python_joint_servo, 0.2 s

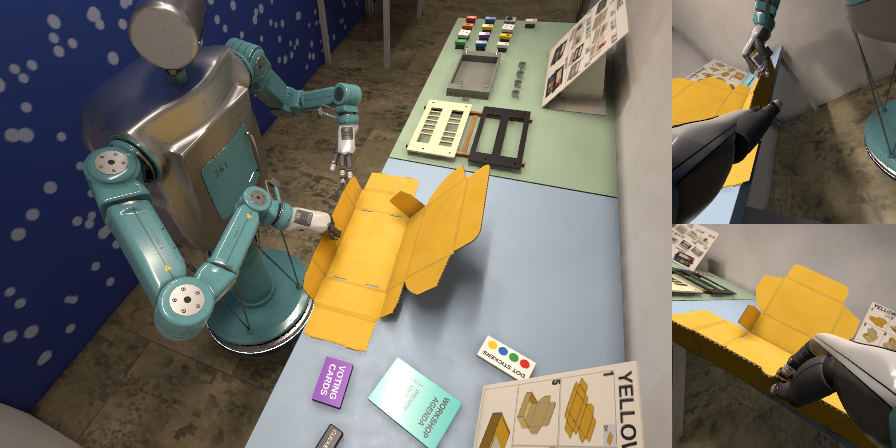R joints 75 36 -99 135 5 -79 109, 425 -29 834, 18 35 -92, 98 5 21, 0, tips 15 38 124, 21 50 126, 5 52 124. L joints -3 36 12 128 74 -87 -44, 346 257 790, -3 -9 -100, -42 90 -7, 30, tips 56 -104 75, 26 -143 97, 5 -154 102. Torso joints 231. Base. Camera 763 -569 1590, -33 57 -75, 91 39 -11
right.servo_j([1.303, 0.629, -1.726, 2.358, 0.095, -1.387, 1.897])
right.gripper.move(0.000)
right.move_thumb(0.015, 0.038, 0.124)
right.move_index(0.021, 0.050, 0.126)
right.move_middle(0.005, 0.052, 0.124)
left.servo_j([-0.044, 0.625, 0.205, 2.226, 1.288, -1.517, -0.761])
left.gripper.move(0.030)
left.move_thumb(0.056, -0.104, 0.075)
left.move_index(0.026, -0.143, 0.097)
left.move_middle(0.005, -0.154, 0.102)
torso.move(0.231)
base.move(0.000, 0.000, 0.000)

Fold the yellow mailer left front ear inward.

right.servo_j([1.304, 0.628, -1.726, 2.358, 0.097, -1.386, 1.896])
right.move_thumb(0.019, 0.068, 0.109)
right.move_index(0.018, 0.027, 0.114)
right.move_middle(0.005, 0.043, 0.120)
left.gripper.move(0.029)
left.move_thumb(0.056, -0.104, 0.074)
left.move_index(0.026, -0.143, 0.096)
left.move_middle(0.005, -0.153, 0.102)
